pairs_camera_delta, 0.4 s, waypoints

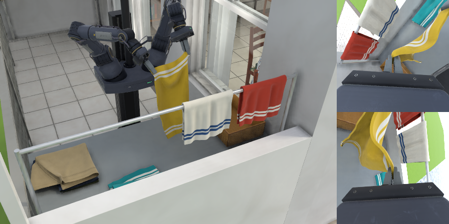R -72 -199 1705, 61 79 0, 23 -18 -96, 4. L 95 -299 1739, 28 96 1, -78 22 59, 4. Base. Camera 2143, 0 -80 -60

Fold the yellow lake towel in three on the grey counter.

R: position x=-3 y=-14 z=-13 rotation rx=-2.5 ry=-0.1 rz=+6.4 grip=+2 | L: position x=+5 y=+1 z=-1 rotation rx=+1.8 ry=+11.7 rz=-0.8 grip=-4 | base forward=+0 left=+0 turn_left=+0.0
